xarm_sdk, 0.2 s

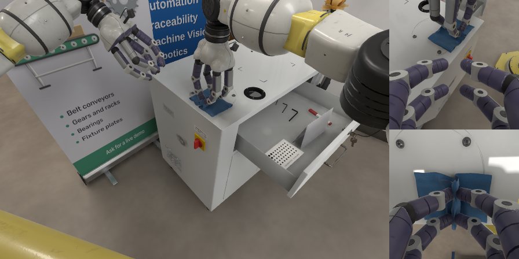R 833 160 894, 2 4 -100, -57 -82 -5, 0, tips 30 -10 235, 29 16 235, -29 12 235, -29 -14 236. L 828 399 981, 1 -70 -71, -100 -1 0, 22, tips 30 24 234, 29 -24 235, -29 -24 235, -29 24 235. Camera 149 23 1398, 67 20 -71, 28 -96 0
right.set_servo_cartesian([833.5, 159.8, 893.6, -177.4, 0.6, -34.4])
right.set_gripper_position(0)
right.move_thumb(29.7, -9.7, 235.1)
right.move_index(29.5, 15.8, 235.4)
right.move_middle(-29.5, 11.8, 235.4)
right.move_ring(-29.5, -14.1, 235.5)
left.set_servo_cartesian([828.2, 398.8, 981.0, -179.8, -44.7, -89.6])
left.set_gripper_position(93)
left.move_thumb(29.7, 23.7, 234.2)
left.move_index(29.5, -23.9, 234.6)
left.move_middle(-29.5, -23.7, 234.6)
left.move_ring(-29.5, 24.2, 234.6)

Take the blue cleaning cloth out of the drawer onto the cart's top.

right.set_servo_cartesian([838.2, 166.4, 887.0, -176.7, 0.2, -34.5])
right.move_thumb(29.3, 6.0, 228.2)
right.move_index(29.5, -7.9, 225.5)
right.move_middle(-29.5, -11.7, 225.1)
right.move_ring(-29.5, 9.9, 225.2)
left.set_servo_cartesian([828.2, 399.2, 980.8, -179.8, -44.7, -89.6])
left.move_thumb(29.7, 23.8, 234.2)
left.move_index(29.5, -24.2, 234.2)
left.move_middle(-29.5, -24.5, 234.8)
left.move_ring(-29.5, 24.1, 234.7)
